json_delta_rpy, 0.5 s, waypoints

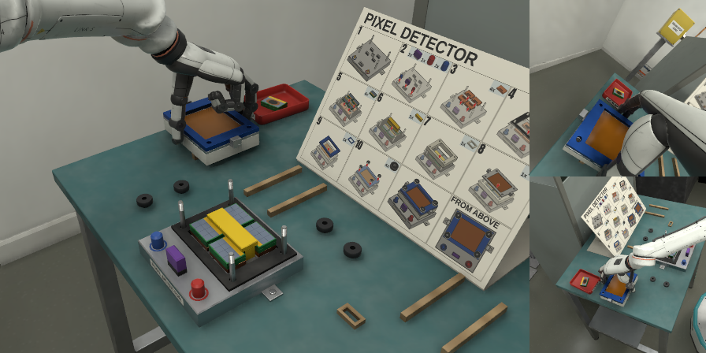R 732 185 45, 0 -1 -100, 97 -24 0, 130, tips 22 -9 177, 34 143 178, 9 142 178, -14 57 94, -30 55 85. Base. Camera 68 -517 611, 61 52 -59, 64 -77 -2

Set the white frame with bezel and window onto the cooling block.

{"arm": {"position": {"x": 0.4, "y": 0.3, "z": -1.1}, "grip": 0.89, "thumb": {"thumb_x": -0.9, "thumb_y": 1.1, "thumb_z": 0.0}, "index": {"index_x": 0.0, "index_y": -4.0, "index_z": 0.0}, "middle": {"middle_x": 0.0, "middle_y": -7.6, "middle_z": 0.0}, "ring": {"ring_x": -0.1, "ring_y": 0.1, "ring_z": -0.3}, "little": {"little_x": 0.7, "little_y": -0.1, "little_z": -0.1}}, "base": {"forward": 0.1, "left": 0.0, "turn_left": 0.0}}
